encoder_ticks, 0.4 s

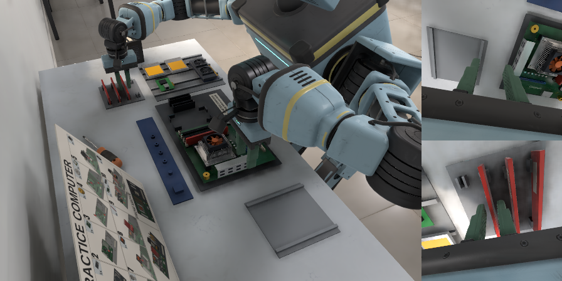R joints 99 62 -68 96 -100 93 -59, 522 -396 34, 0 0 -100, 100 0 0, 19. L joints 143 58 -97 135 107 -90 77, 362 226 163, 1 0 -100, 1 -100 0, 39. Torso joints 357. Base. Camera 659 735 732, -29 -69 -66, -92 40 -2
3170,2752,1271,3138,911,3106,1382,19,3675,2708,943,3586,3260,1026,2921,39,357,0,0,2048

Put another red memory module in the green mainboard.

3169,2751,1271,3137,910,3105,1382,14,3673,2767,945,3591,3255,1002,2873,39,357,0,0,2048
